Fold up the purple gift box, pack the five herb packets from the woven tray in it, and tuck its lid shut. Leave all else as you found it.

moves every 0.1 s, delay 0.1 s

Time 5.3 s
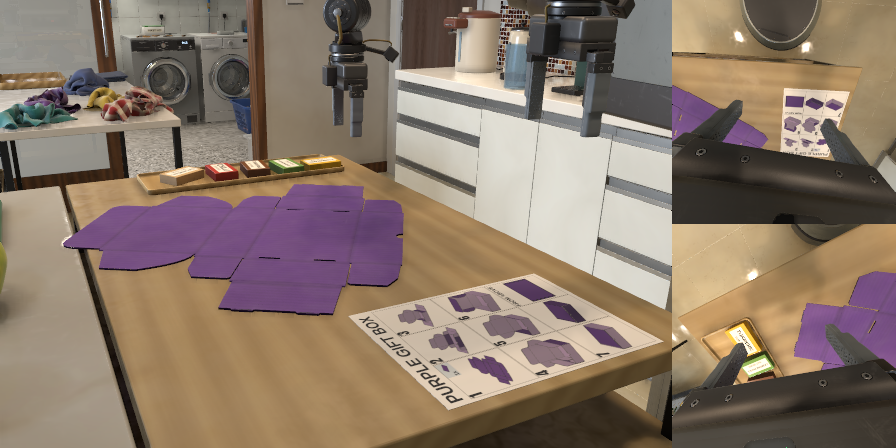C519 R506562563500600500527500404110e540482612 L571538451500600500527500404110e579462391

hold
R500498500 L500498500
R500492500e500492500 L500492500e500492500
R500484500e500483500 L500484500e500484500
R501477500e500479500 L501477500e501478500
R501474500e500478500 L501474500e502476500
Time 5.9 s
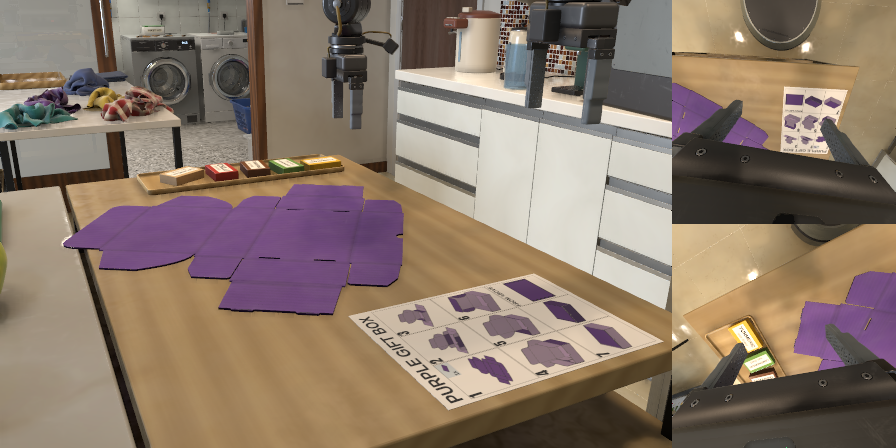C519 R506555563500600500527500404110e540476612 L570532451500600500527500404110e579456391

R501476500e500478500 L501476500e501477500
R500478500e500478500 L500478500e500479500
R500480500e500479500 L499480500e499480500
R500480499e500479500 L500480500e500479500
R500479499e500479500 L500480500e500479500
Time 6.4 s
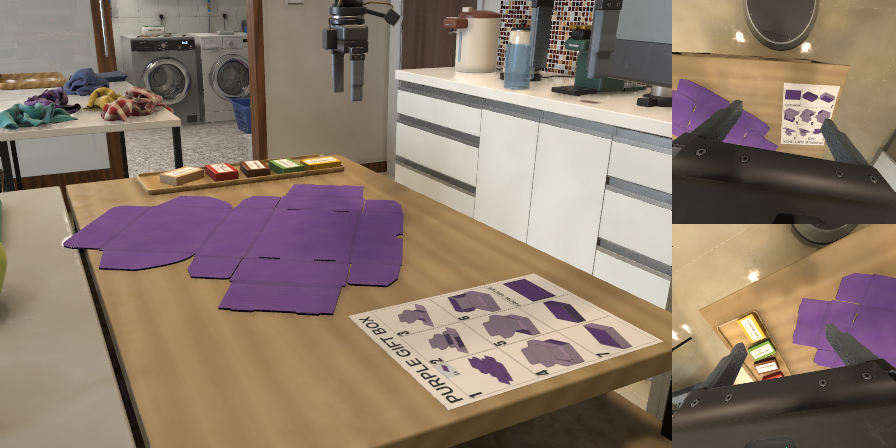C519 R506544563500600500527500404110e540467612 L570520451500600500527500404110e579446391

R500479500e500480500 L501480500e500480500
R500483500e500482500 L501483500e498483500
R500491500e499487500 L500490500e497489500
hold
hold
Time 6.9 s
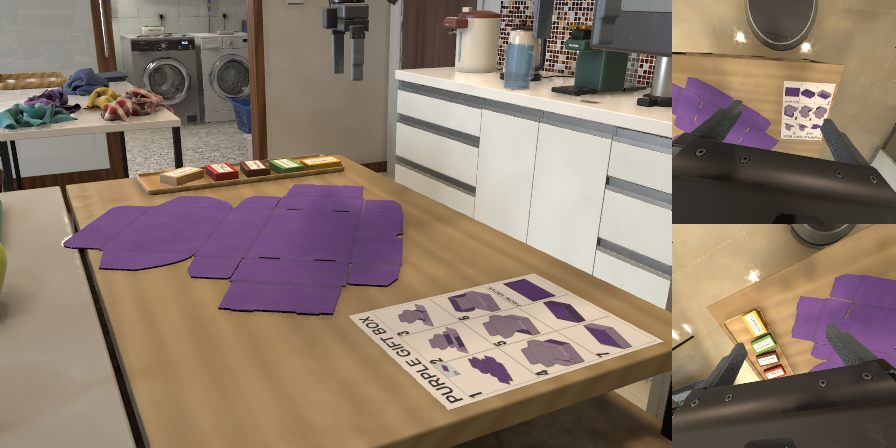C519 R506536563500600500527500404110e540457612 L571512451500600500527500404110e578436391

hold
hold
hold
R501499500 B500500498
B500500493
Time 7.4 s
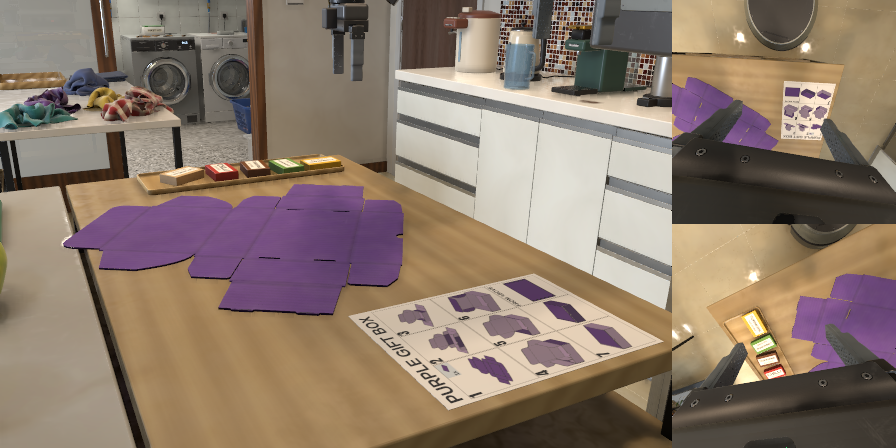C519 R506536563500600500527500404110e540457612 L571512451500600500527500404110e578436391

B500500485
B500500477
R500500502 B500500470
R501500502 B500500462
L500500501 B500500455
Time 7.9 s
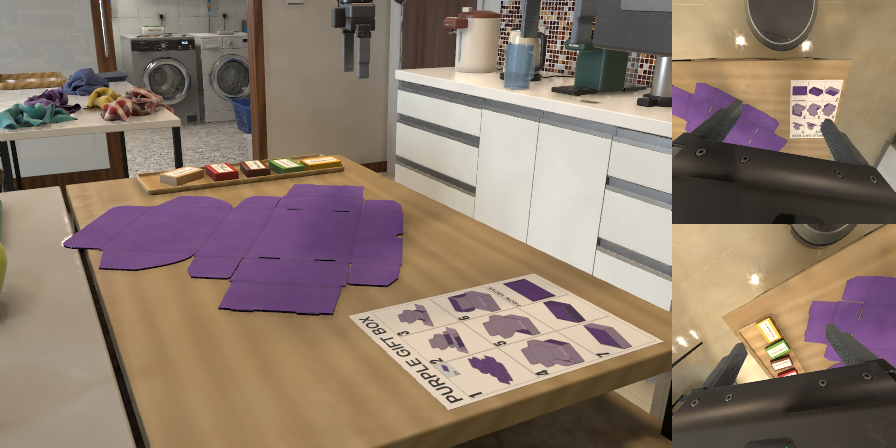C519 R511536575500600500519500402110e547457619 L567512458500600500520500402110e571436396

L500500501 B500500448
B500500443
B500500438
R501500501 B500500433
B500500429
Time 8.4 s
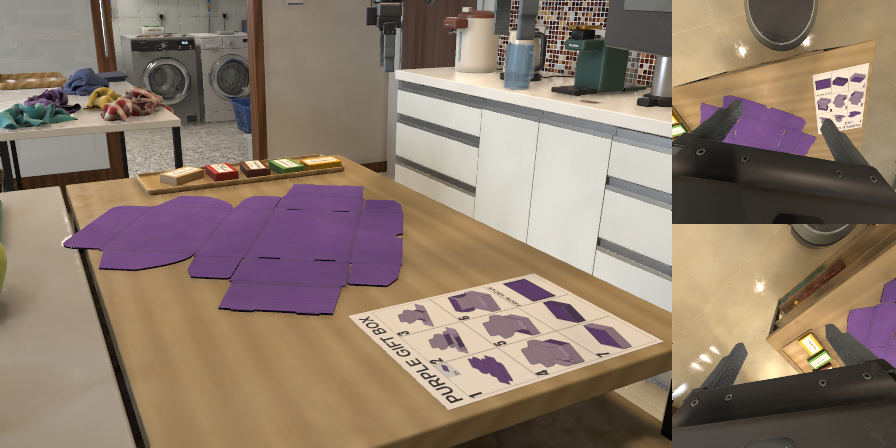C519 R530536603500600500498500400110e573457638 L559513477500600500498500400110e551436415

R501499501 B500500425
B500500422
B500500420
B500500417
B500500417
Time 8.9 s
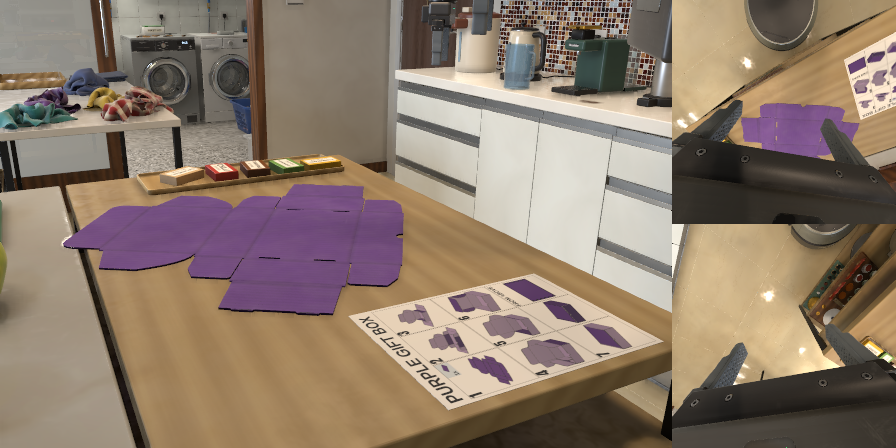C519 R565536635500600500469500405110e615457655 L556513506500600500469500405110e531436448

B500500417
B500500417
B500500420
B500500422
B500500424
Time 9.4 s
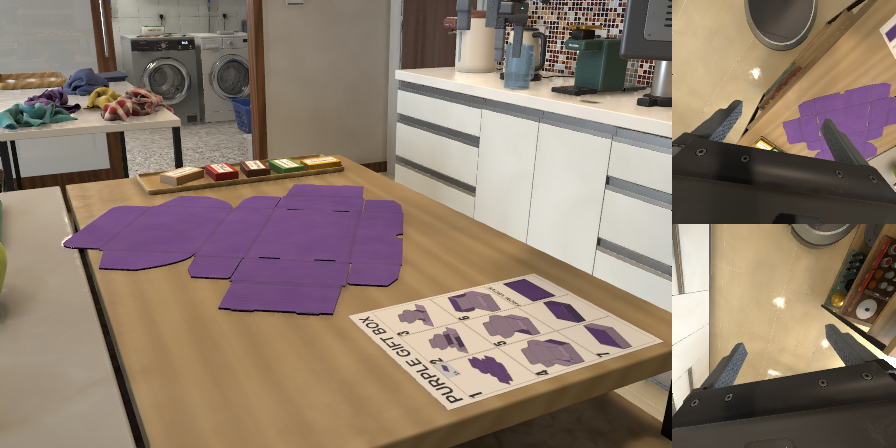C519 R614536657500600500439500421110e673457658 L562513538500600500439500421110e519436496

B500500429
B500500433
B500500437
B500500443
R499500499 B500500449
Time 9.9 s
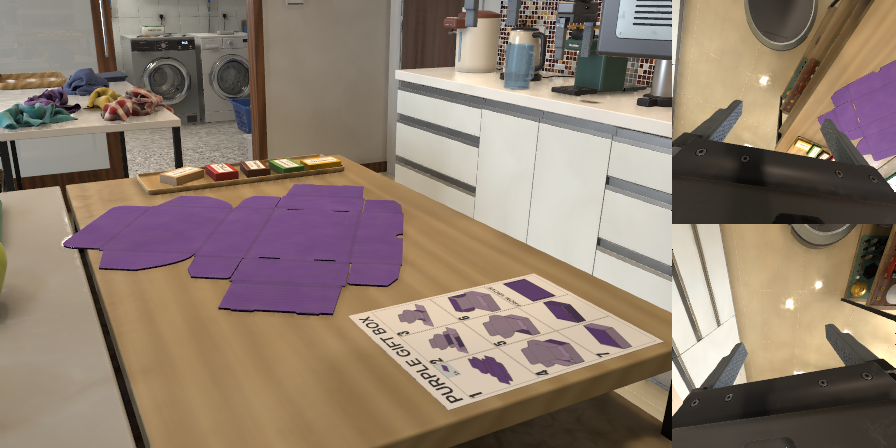C519 R650536661500600500423500437110e705457650 L573512558500600500423500437110e520436524

B500500455
B500500462
B500500470
R499499500 B500500477
L499500499 B500500485
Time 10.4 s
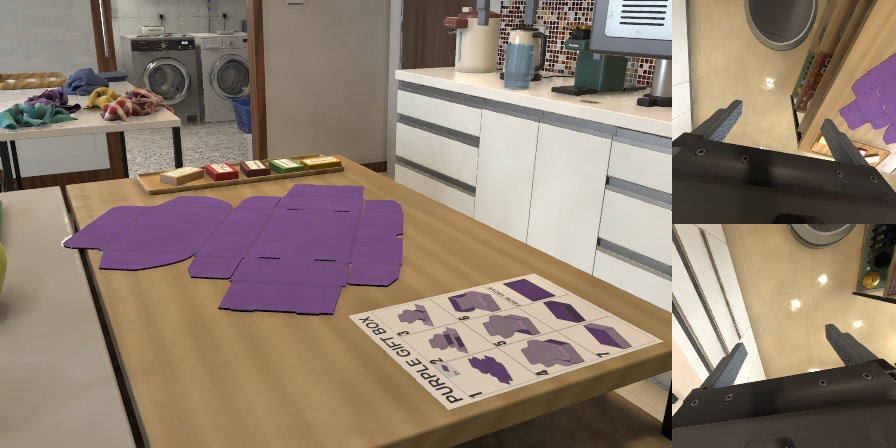C519 R675536659500600500414500449110e730457639 L582512569500600500414500449110e526436546

R498500500 B500500493
B505500498
B515500500
B528500501
B541500501
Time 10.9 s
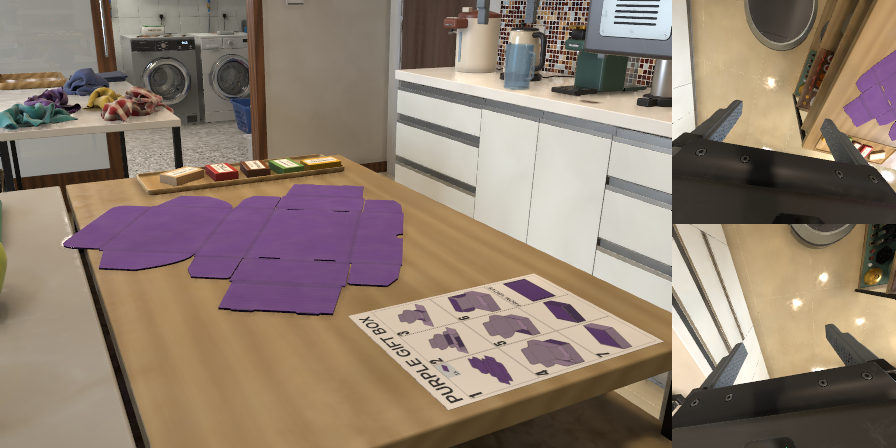C519 R675535662500600501413500451110e730457640 L581512572500600500413500450110e525436551

R497503505 B551500500
B558500499
B561500499
B560500500
B557500500
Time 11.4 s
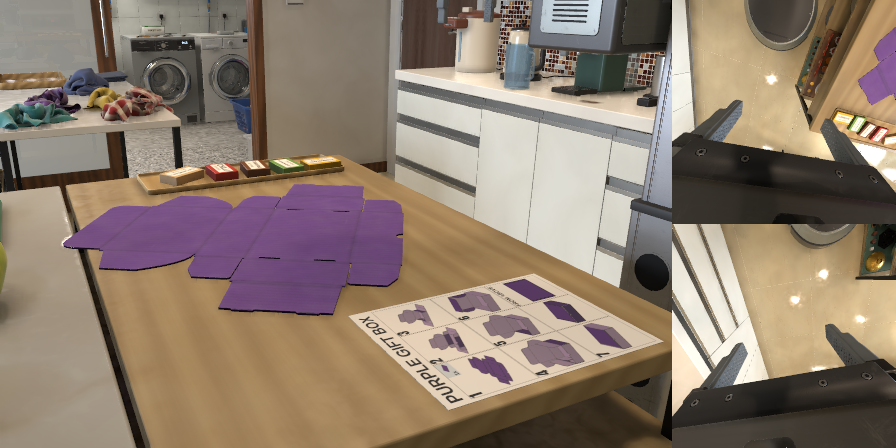C519 R659536689500600500413500451110e716457665 L566513600500600500413500451110e511436575

B552500499
B542500499
B531500500
B518500500
B505500501
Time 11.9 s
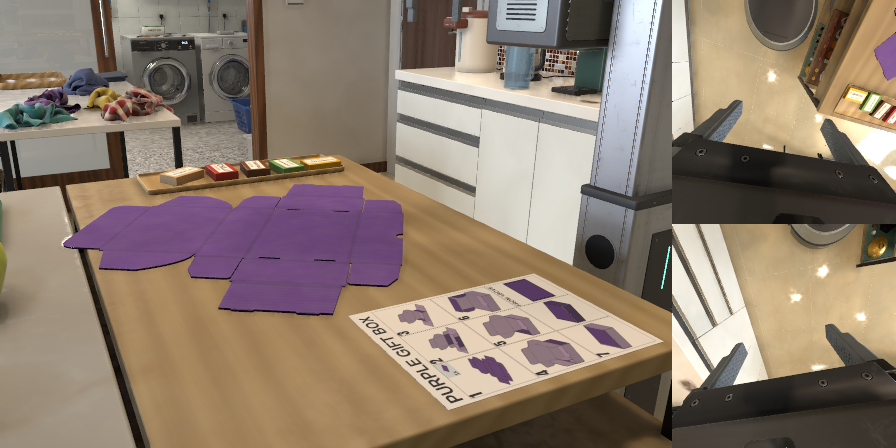C519 R648537710500600500413500451110e704457687 L554513621500600499413500451110e499436597

B500500506
B499500513
B499500521
L497501502 B500500528
R497501502 L497501501 B500500535
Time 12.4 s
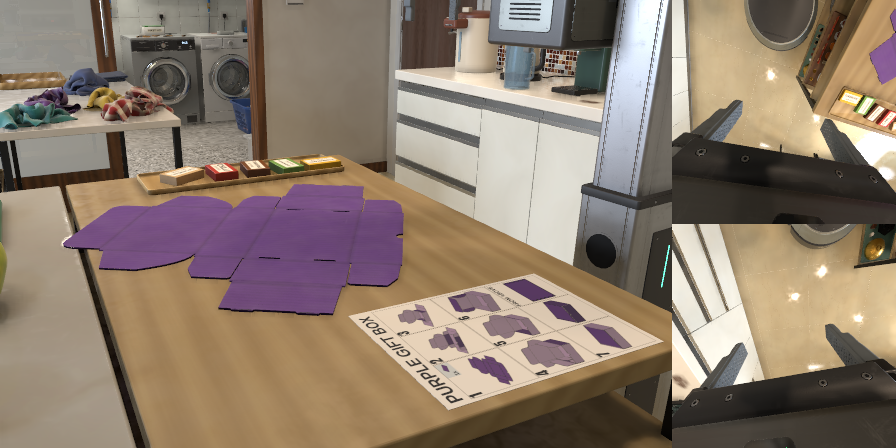C519 R641536710500600500415500447110e699457690 L552512617500600500415500447110e497436594

B500500540
R500498498 B500500547
R500498498 B500500553
L499500499 B500500558
B500500563
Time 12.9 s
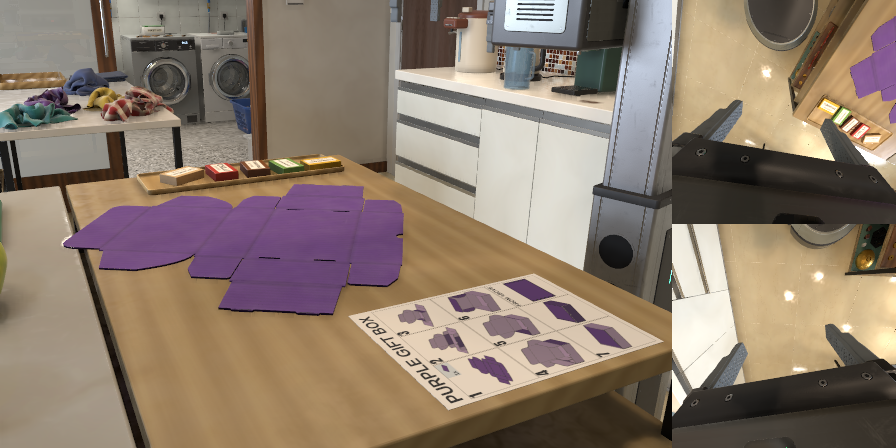C519 R609536710500600500427500431110e668457703 L541512601500600500428500431110e491436566

B500500567
B500500572
R500499498 B500500576
B500500579
B500500580
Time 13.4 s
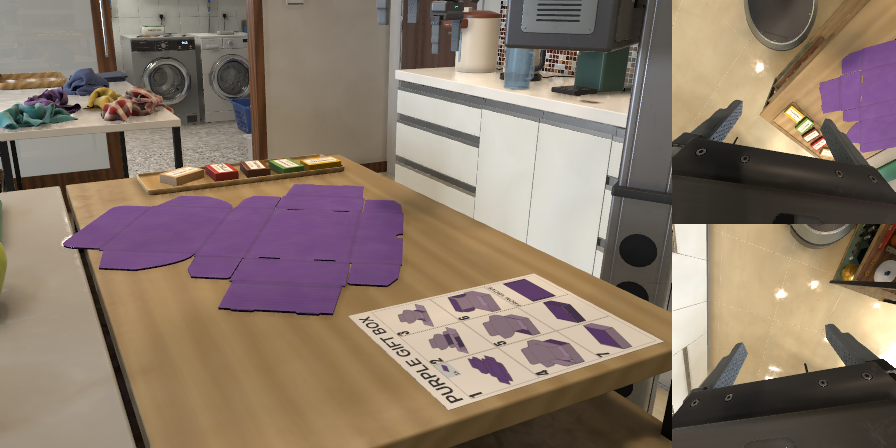C519 R571536702500600500447500415110e634457709 L531512579500600500447500415110e491436537

L500500499 B500500581
R500500500 B500500582
B500500584
B500500585
B500500583
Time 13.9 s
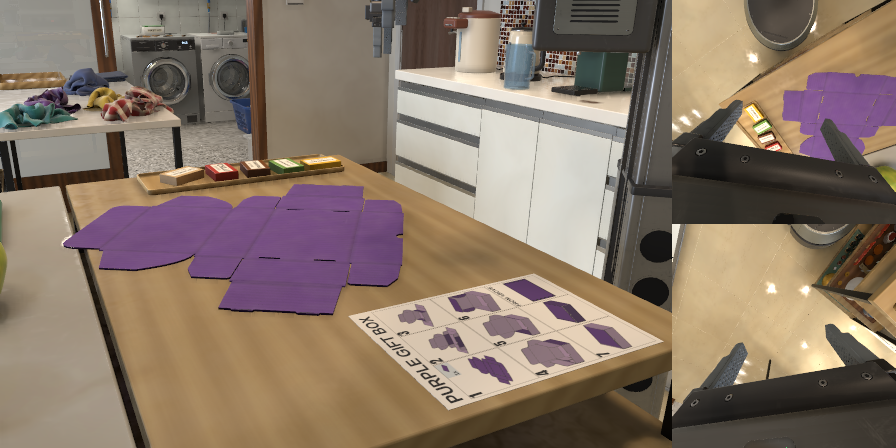C519 R527536678500600500475500403110e585457704 L527513549500600500476500403110e502436497

B500500581
B500500580
B500500577
B500500574
B500500570
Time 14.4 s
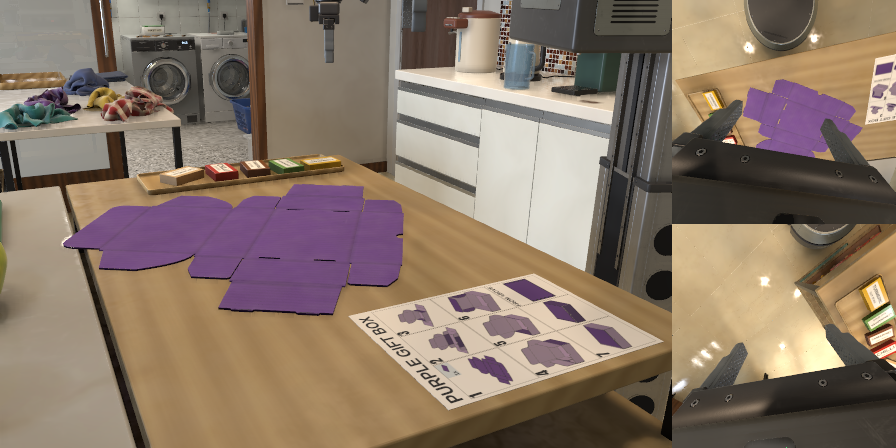C519 R494536643500600500505500400110e541457686 L533513520500600500506500400110e525436463

B500500564
B500500561
R501500501 B500500555
B500500549
L500499501 B500500543
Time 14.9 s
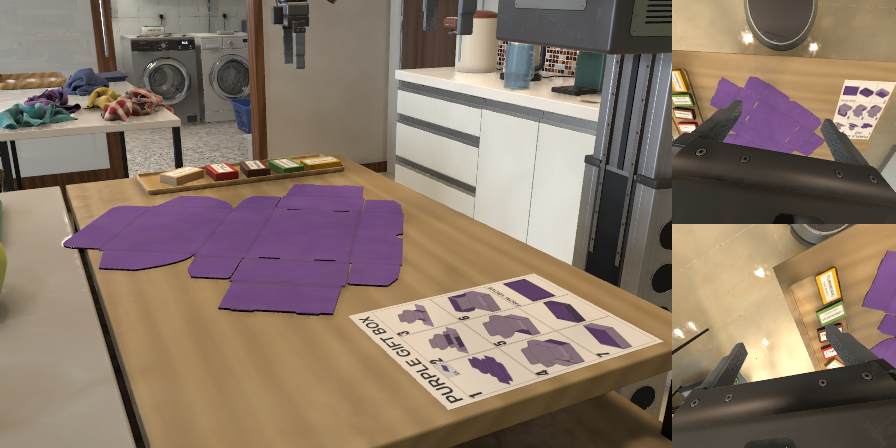C519 R477536611500600500528500404110e512457662 L543513500500600500529500404110e550436441

B500500536
R500500501 L500500501 B500500529
R500500502 B500500523
B500500516
R501500502 L500500501 B500500509
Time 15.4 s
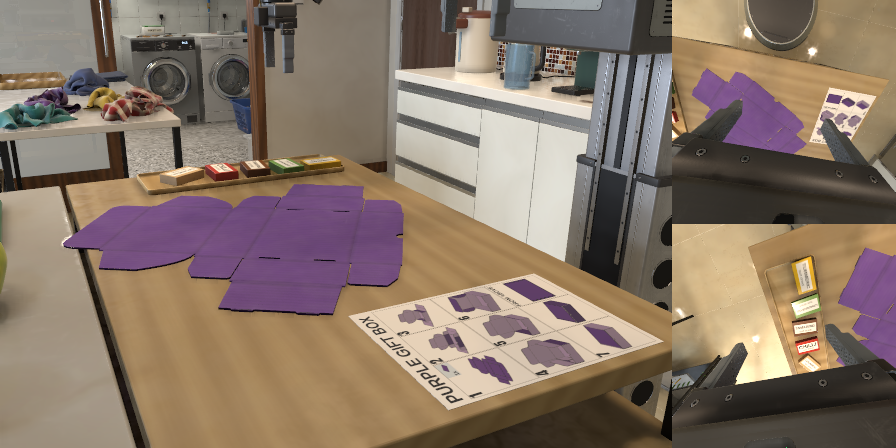C519 R471536593500600500539500408110e499457647 L550512491500600500540500408110e565436433

hold
hold
hold
hold
R500499499
hold
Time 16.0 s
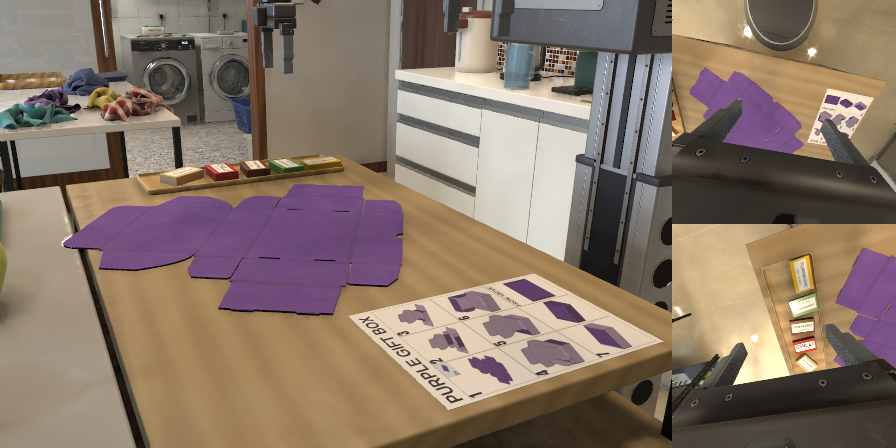C519 R471536592500600500540500409110e497457645 L550513490500600500541500409110e566436432

hold
hold
R503504493500492500500e498496494 L497504498500492500500e502497500
R506509485500484499500e495492486 L493509495500483500500e504494500
R508512475501475498500e493486475 L487513491499474501500e504490502
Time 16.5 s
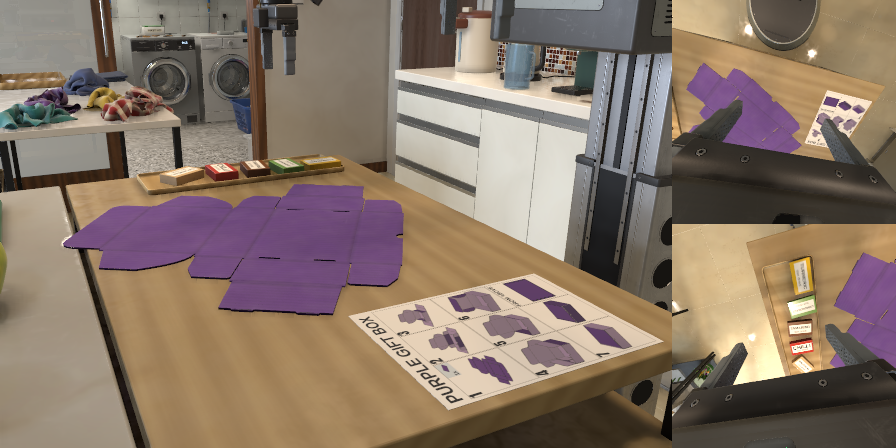C519 R472537590500600500548500412110e497456644 L549514490500600500548500412110e567436432

R510515469502467498500e491483464 L484517489499467501500e505485504
R511518466502463499500e490490461 L482519487499463501500e504486504
R512520466502462499460e489500461 L482519485499461502500e499500502
R513519466502461499460e490504460 L482518486499461502500e494512498
R512518465502461499460e492505458 L481519487499460501460e492513500
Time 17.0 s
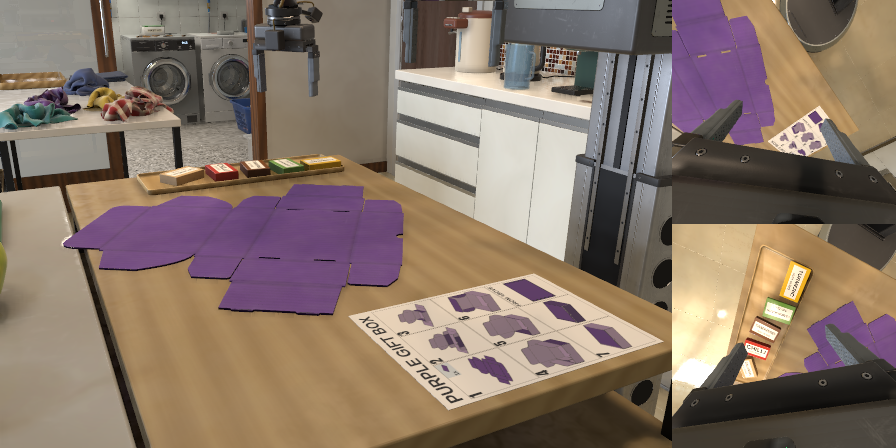C519 R477547574502600505591500459110e492451625 L540523483499600498592500460110e568432434

R511518466502461499500e494505458 L481520487499460500460e492512502
R511518467502461500460 L482519487499460500460e492515500
R511518468502461500460 L482518487498461501472e492517498
R511518466502461501467 L482518486498461500500e491517501
R511518465502461501500 L482519486499460500500e492509506
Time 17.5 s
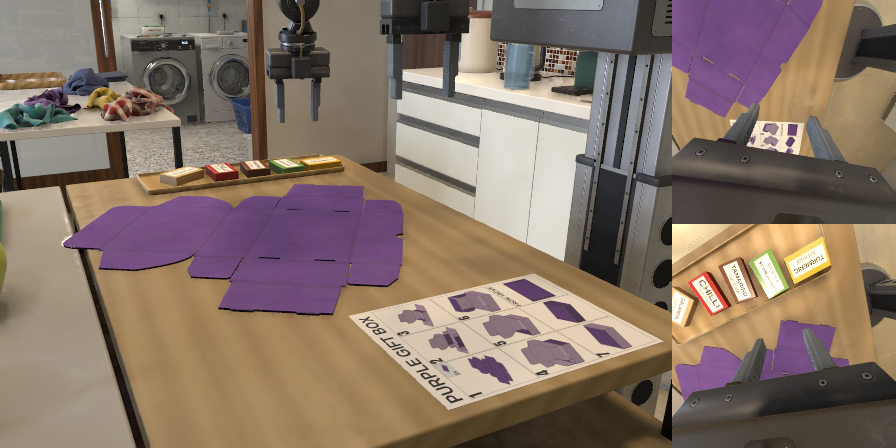C519 R483557555497600509595500532046e489454602 L530534476502600496594500534066e563440434

R510517465502461502500 L482520486499460500500e493510504
R510518466502461502500 L482520487499460500500
R510519467502461502500 L482520488499460499500
R508518467501462502500e505519471 L481519488499460499500
R508516467500465502500e505518476 L481520488499461499500
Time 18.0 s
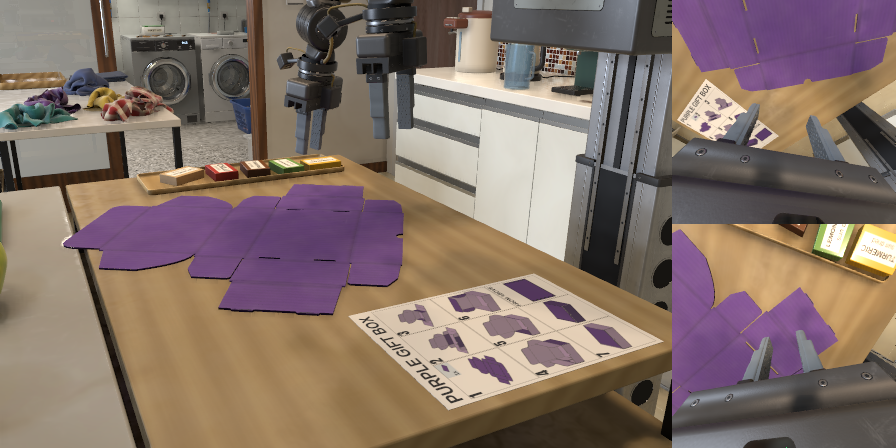C519 R489567536488599508548499588034e492459580 L520545469507600497544499590066e558449435

R507513473500472502500e505511481 L481521488499461499500
R505509480500480502500e504510486 L482520487499461499500
R503504489500490501500e501507495 L482519488500461500500
L481518490500460500500
R500500500499500500500 L480518491500460499500
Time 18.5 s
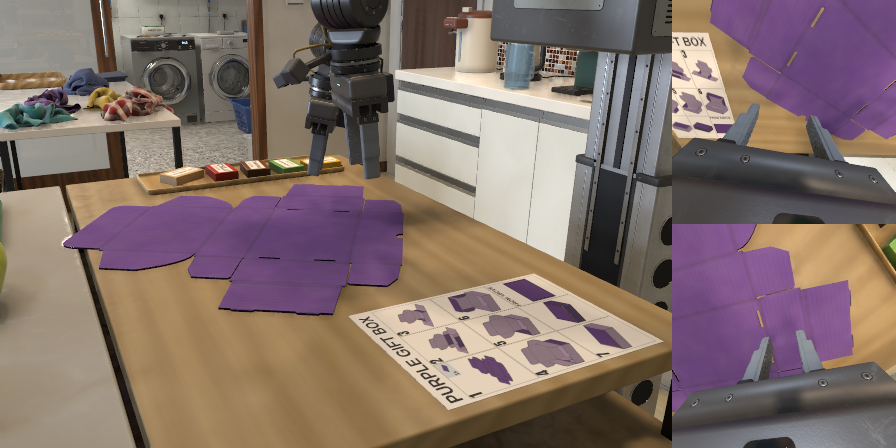C519 R492572525483599503511499599034e494466570 L509556462510599504470500595066e555462436

L481518491500460499500
R500500501 L480518489500460500500
L480518487501461500500
L481519486501463500500
L482519487501464500500
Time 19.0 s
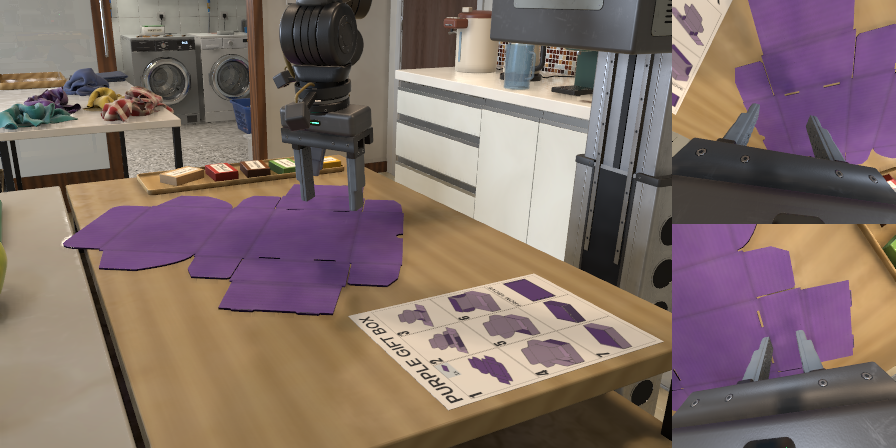C519 R492572525483599502511500599034e494466571 L499566456506599511413500549066e552475439

L485515491501471500500
L489511495500480500500
L495505498500490500500
hold
L500499499500499501500
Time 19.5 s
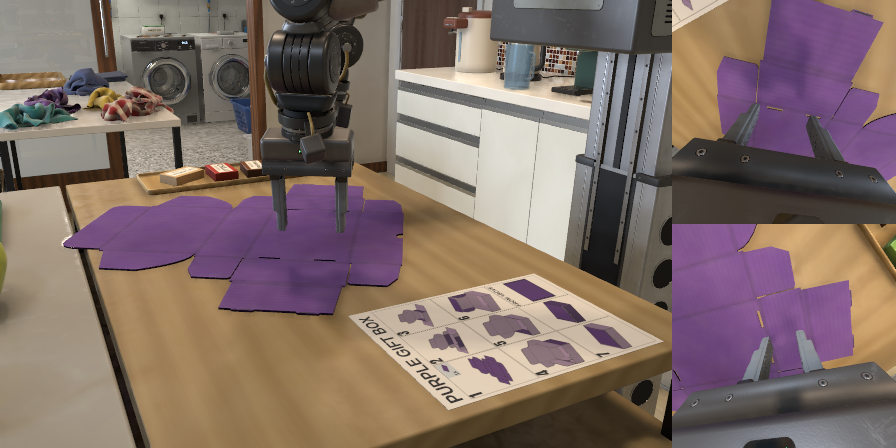C519 R491572525483599502511500599034e494466571 L493572452502599514401500511066e550484444

hold
hold
R500509500 L500509500
R501518500 L501518500
R503526499500499500500e499527499 L502526500
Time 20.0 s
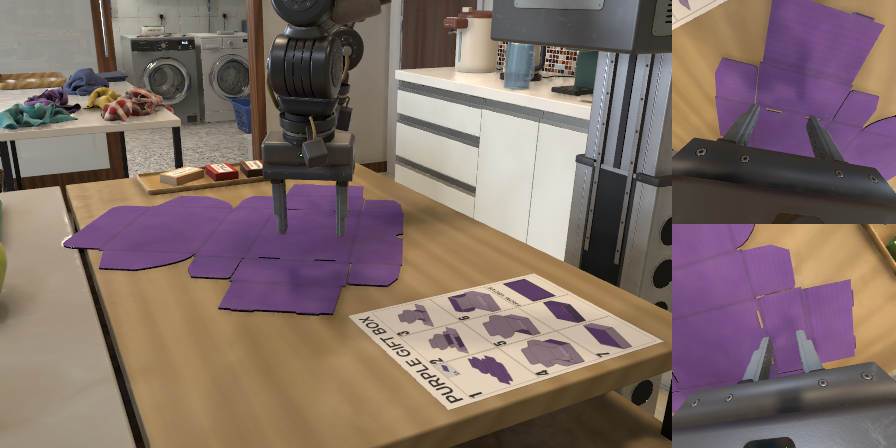C519 R492576525483599502511500599034e494470570 L493576452501599514401500511066e550486444

R503529498e501532498 L503529499
R502526499e501526498 L502526500
R502518499 L500519500499500500500
R502509500 L500510501
R501505501
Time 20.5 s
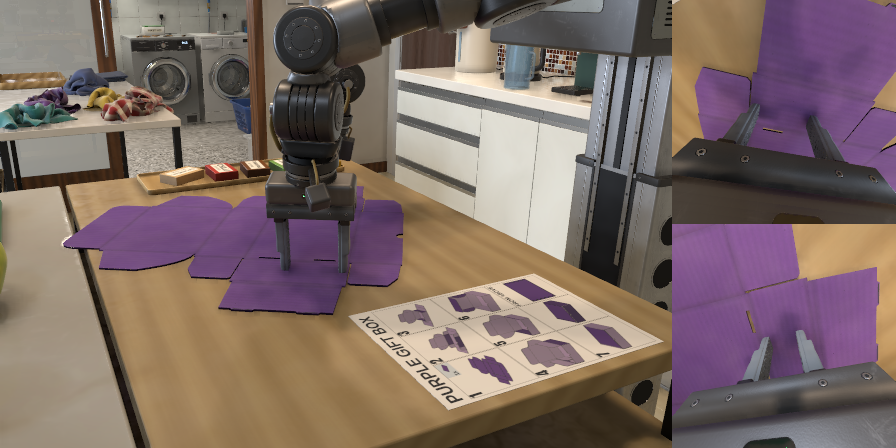C519 R493586524483598502511500599034e494480570 L494586452501599513401500511066e549494448

R500505503501498500500 L504505504501499499500
R499505506501496500500 L507505506501497499500
R498505509500494499500 L512505509501494500500
R497505512500493499500 L517505512501492500500
R495505512501492500500 L520505514501492500500
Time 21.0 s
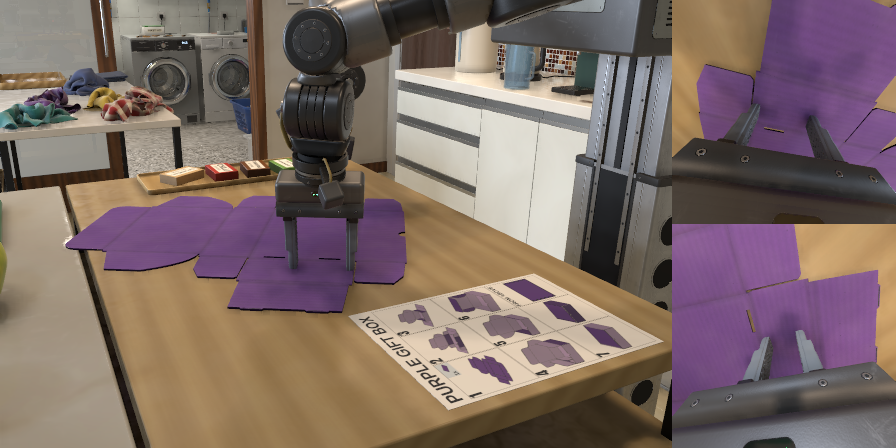C519 R492586526483599500504501600034e493480572 L497586454500599513400500505066e552494443

R495504512501491500500 L521505515501491500500e517503475
R495504511500491500500 L521505514501491499500e517503480
R496504509500491500500e496503513 L520504513501491500500
R497504508501491500500e496506513 L522504512501491500500
R498504506500491500500e497508512 L523504510501491500500
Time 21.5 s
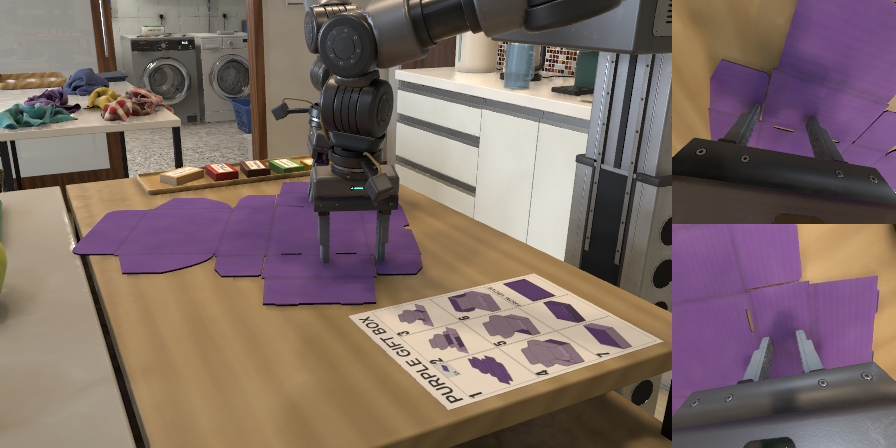C519 R491586531483599498488500599034e491479577 L508586460498599512401500489066e560495431

R499504505500491500500e498503508 L524504509501490500500
R499504504501491500500e499501504 L522504508501491500500
R499504502501491501500 L523504509501491500500
R500504501500491500500 L523504509501491500500
R501504499500491500500 L523505508501492499500
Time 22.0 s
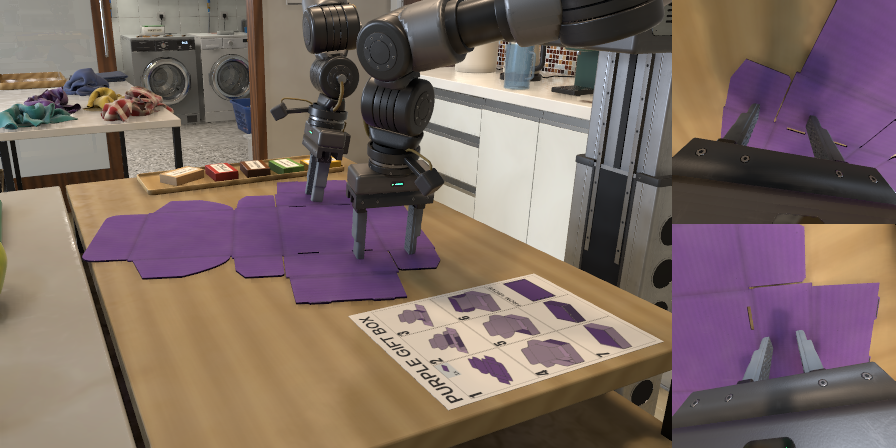C519 R491586532483598495470500595034e490479581 L521586465496599513405499470066e569498422

R502504498500492500500 L521505506500492500500
R502504498500493500500 L518505504500493500500
R502504498500495500500 L513505503501496499500
L508505502500498499500
L504505501500499500500
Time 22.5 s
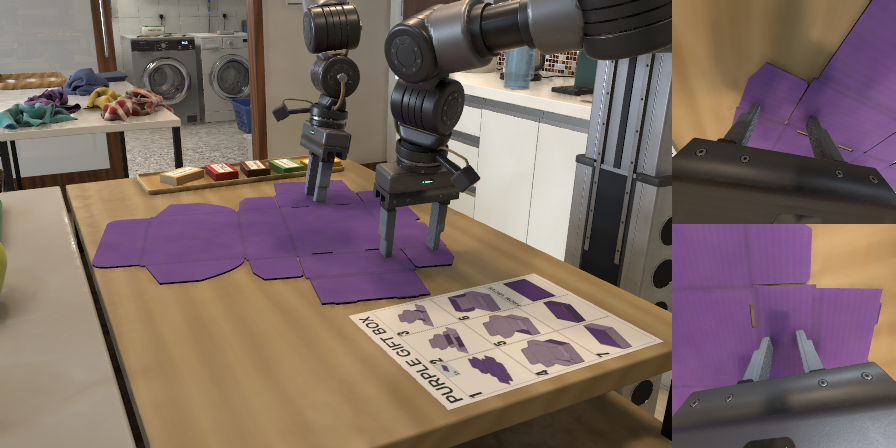C519 R491586531483598493461500592034e490479582 L528586467495599513408500461066e573500419

R501504499500499499500
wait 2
R501503499 L501506500
R502502498 L502507500
R502502499500499500500 L503508502500499500500
R502502500500497500500 L506508505500498500500
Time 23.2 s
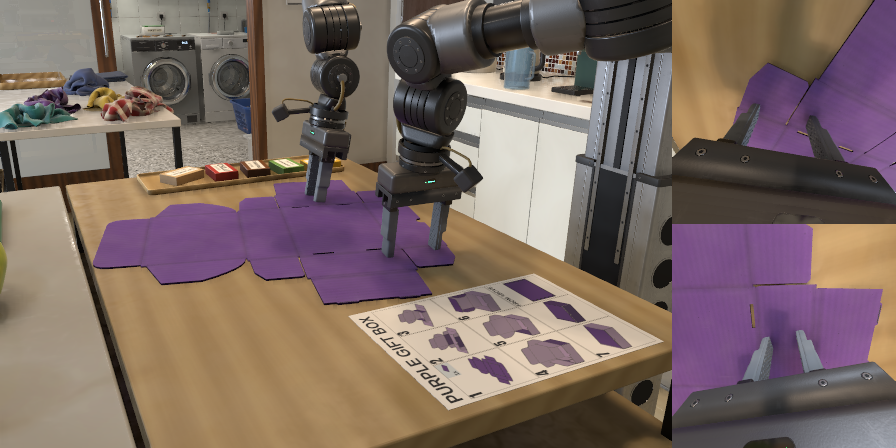C519 R491586531484598493460500592034e490479581 L528586468494599512408500460066e573500418

R501502501500496499500 L510508509500496500500
R500502502500495499500 L512508511500495500500
R499502503500494500500 L513507512501494500500
R499501503500495500500e499503505 L512506512501494500500e502503499
R500502501500495500500e499506506 L512506511501494500500e500499499
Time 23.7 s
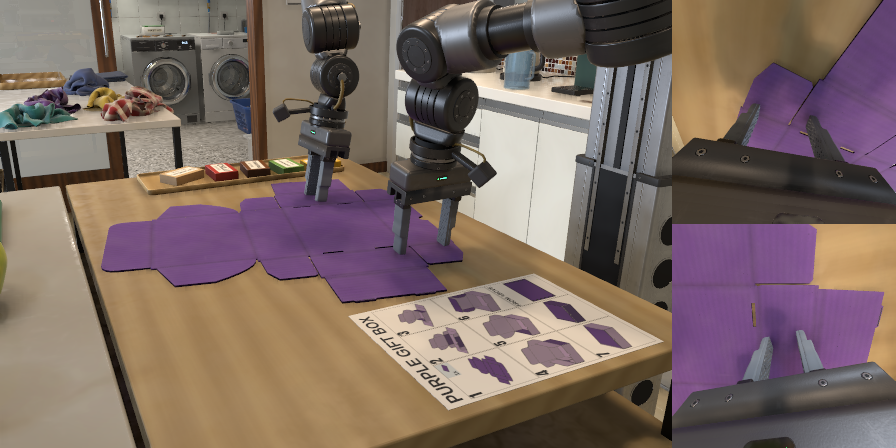C519 R491586532484598492452500588034e489478583 L533586471494599512412500453066e573502419

R500502500500494500500e499507506 L513506511501494500500
R500502500500494500500 L513506510500494500500
R501502499500495500500 L513506508500495500500
R501502498501496500500 L512507507501496500500
R501502498500497500500 L509507505501497500500
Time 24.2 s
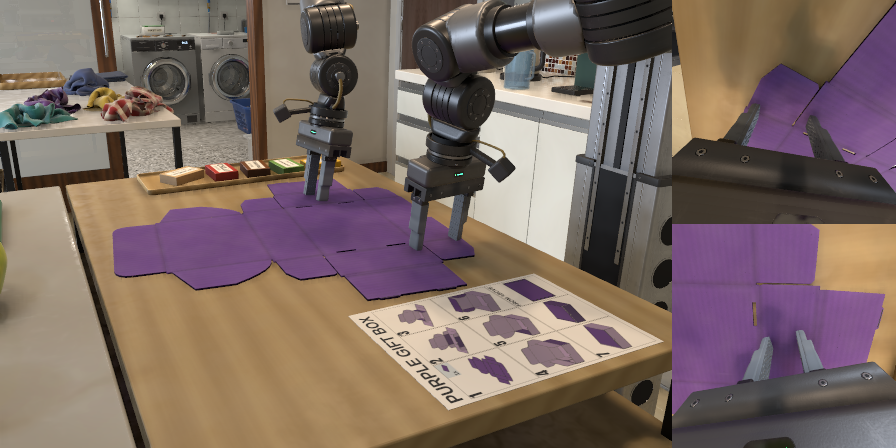C519 R492586532485598490444500583034e489480586 L539586476493599511417500445066e573501418

R500502498500498500500 L506507503500498500500
hold
L503507502
hold
R501500499 L502505502501500500539
R507491499500503499500 L499494503501501500500e496489499
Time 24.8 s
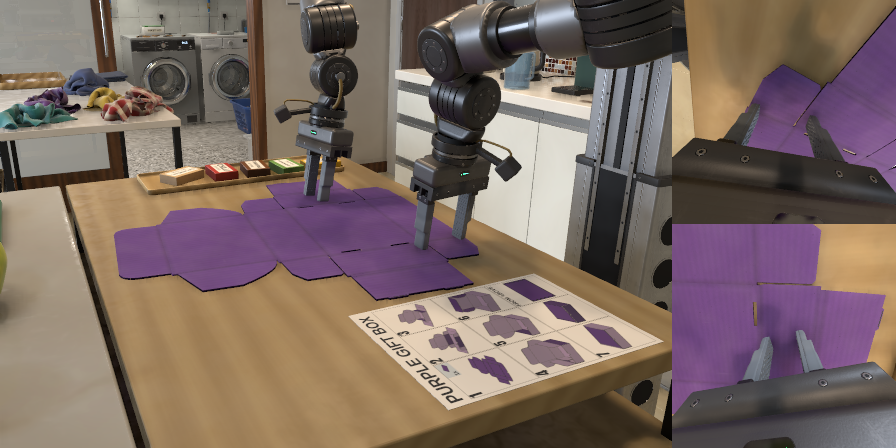C519 R492586531486598490442499582034e489480585 L540586477492599511418500443066e574502418

R516481498501506498500 L492482505502502501500e490474500
R532483496502512497500 L473481508505505502500e488478504
R546492494503518496500 L457489512507508502500e488492509
R552498489504520495500 L449496513509510502500e485503516
R552499485504520494500 L446498513509510503500
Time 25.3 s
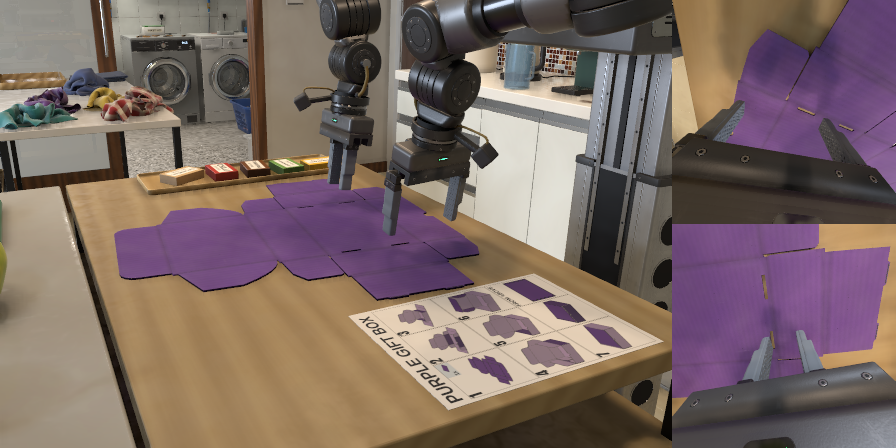C519 R505580530489599495457500590034e491477579 L530581480492598518414502449105e569495420

R554498486504520494500 L447498512509509503500
R555498488504520495500 L448497513508509503500
R552501484503516496500 L451499517507508501500
R546506478502511497500 L456503521506506499500
R529513480501506498500 L467510520503504498500
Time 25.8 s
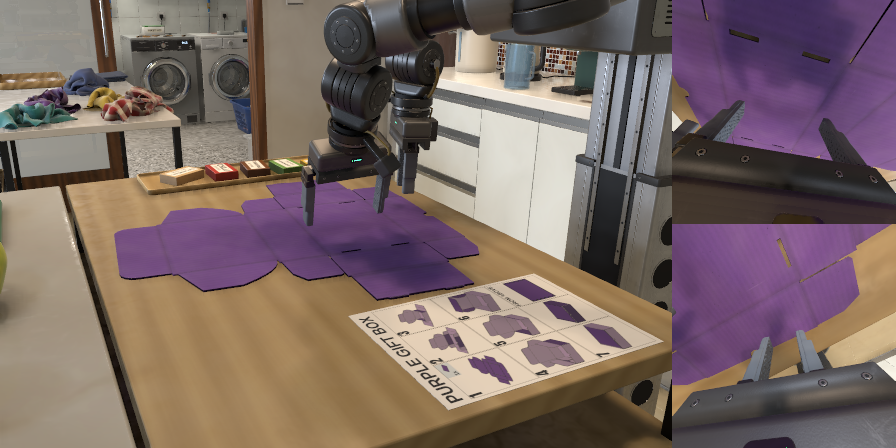C519 R534580522498600504491496600034e499483559 L501580488494593535406506466105e557495436

R514518486501502499500e514512482 L478515517501502498500
R503512494e507507492 L491517510501500498500
Re502503498 L500516505
R500500500500500500500 L504513502
L503513501500501498500
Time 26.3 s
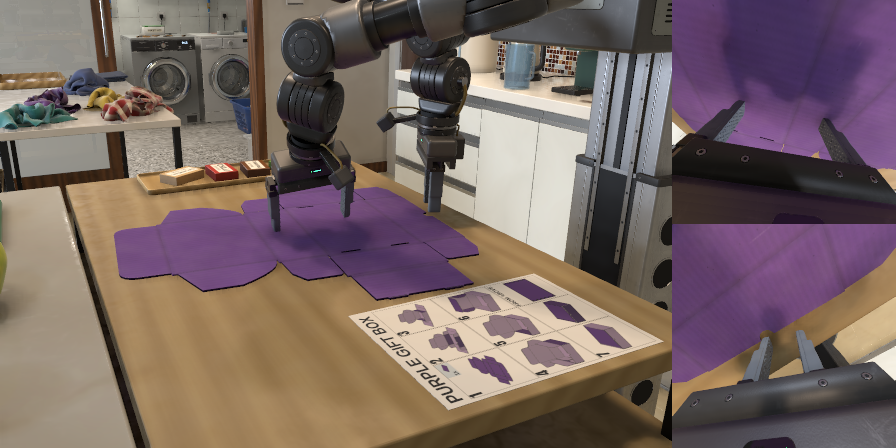C519 R542585516500600506497494600034e506488550 L491585495497592539405510469104e548498453

hold
hold
R498501500
hold
R497501499
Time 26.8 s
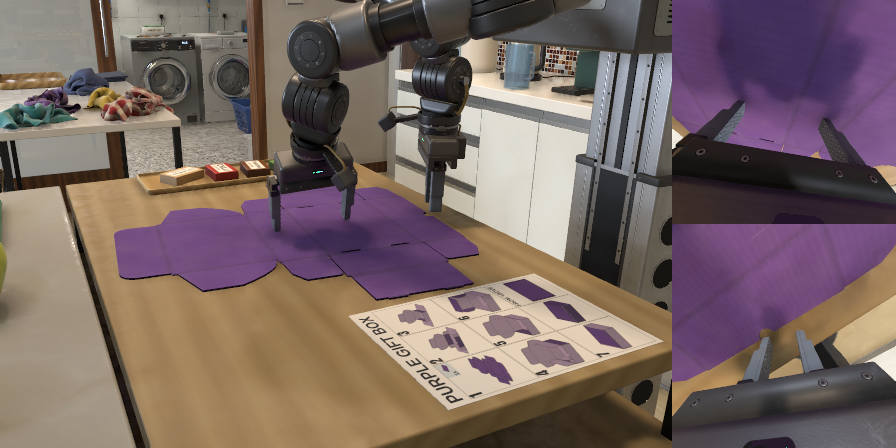C519 R543585516499600506497494600034e506488550 L491585495495592538405507470104e549498452

R495502499
hold
hold
hold
R496504498501500499500
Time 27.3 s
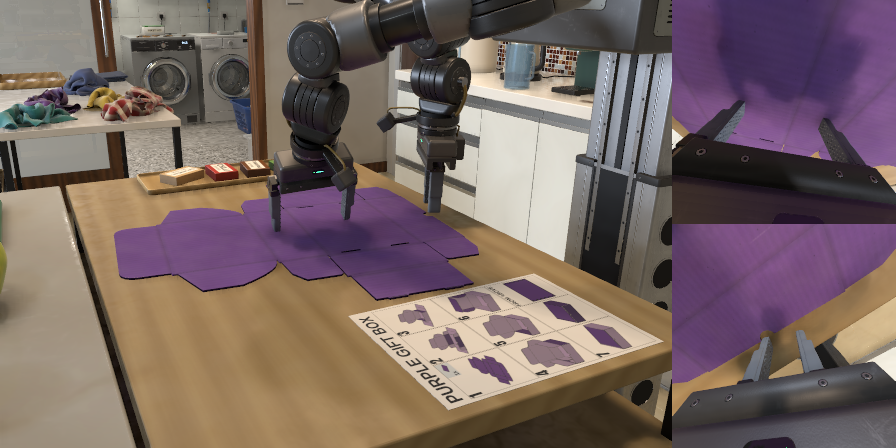C519 R542585516499600506497494600034e505488550 L491585495495592538405507470104e549498452

R495507497502500499500
R492507496502501500500
R490504496500502500500
R490502496496502500500
R490501497492502500500
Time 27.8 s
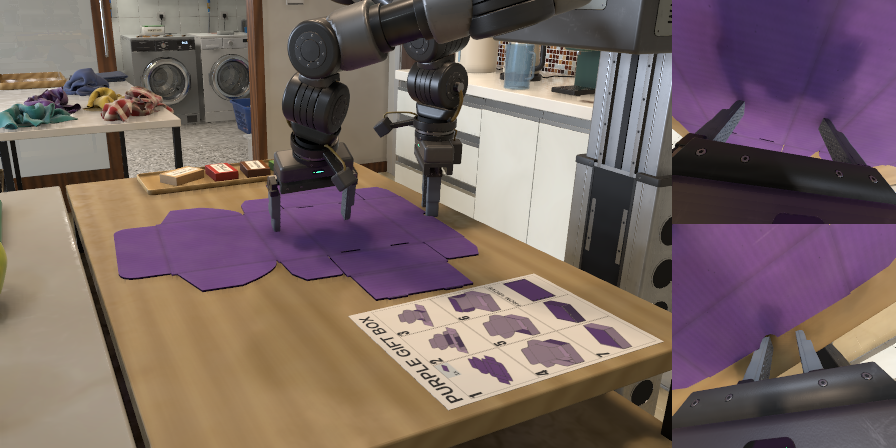C519 R540587514501600506498494600034e505489551 L491585495494592538405506469105e549498452

R499501500501500499500 L497503499500500499500
R501501501
R502501499
hold
R501502499500500500500
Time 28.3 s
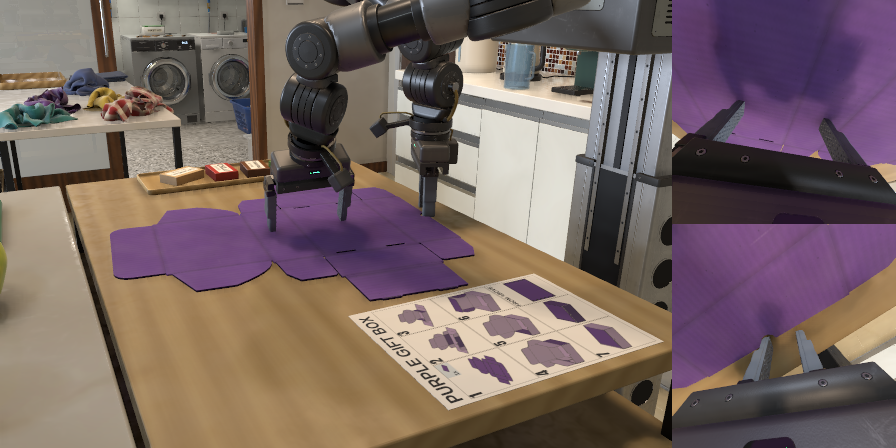C519 R540587514501600507498494600034e505489551 L490585495493592537405505470105e549498451

hold
L502503500501500498500
L503504501501500496500
L504506501501500495500
L505508501501501494500
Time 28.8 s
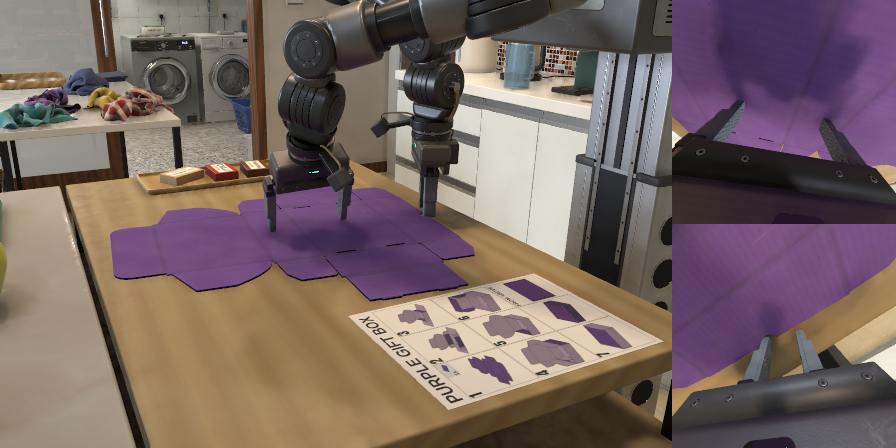C519 R540587514501600507498493600034e505489550 L489585495495592538405507469105e549498452

L505510502501501494500
R499502499500499500500
R497503499501499501500
R495503498
R494503498500501500500
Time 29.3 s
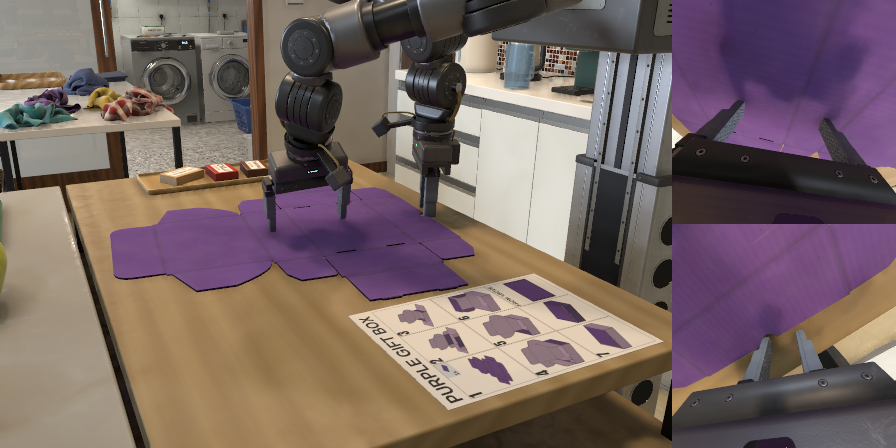C519 R540587514500600507497493600034e506489550 L489585495496592538405508470105e548498455

R494502498499502500500
R494502499497501500500
R493501498494501500500
R493500497492502501500
R493498497490502501500
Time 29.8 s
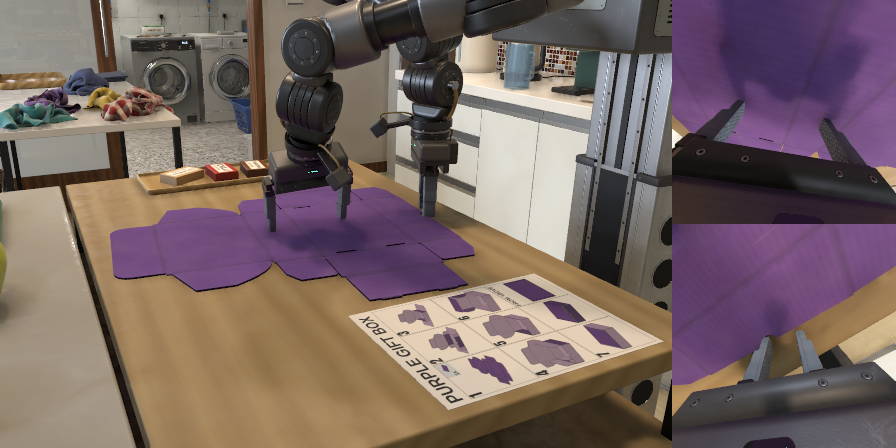C519 R540587514501600500498500600034e503490554 L489585495495592538405508469105e548498455

R492497498488501501500
R492497498485501501500
R492497497484502501500
R492497497486503501500
R491497497488503501500
